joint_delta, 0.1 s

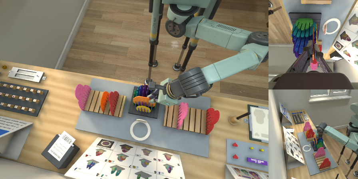R joints -64 104 70 111 53 83 37, 650 -61 1003, 1 -43 -90, 100 2 0, 3. Torso joints 609. Camera 870 -55 1650, -36 -14 -92, -22 97 -6

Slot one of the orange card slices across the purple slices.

R499496505505505495500497
